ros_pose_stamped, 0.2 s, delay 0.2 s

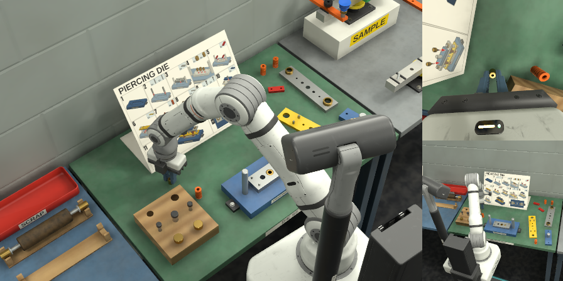R 548 209 26, 0 0 -100, -89 -46 0, 15. Base. Camera -519 674 1556, 56 -33 -76, -55 -83 -5
pose: {position: {x: 0.5484, y: 0.2089, z: 0.0264}, orientation: {x: -0.855, y: 0.518, z: 0.000, w: 0.001}}
gripper: {position: 0.0148}
base: {forward: 0.0000, left: 0.0000, turn_left: 0.000}

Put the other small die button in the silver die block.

pose: {position: {x: 0.5424, y: 0.2009, z: 0.0460}, orientation: {x: -0.855, y: 0.518, z: -0.001, w: 0.001}}
gripper: {position: 0.0089}
base: {forward: -0.0001, left: 0.0000, turn_left: 0.000}
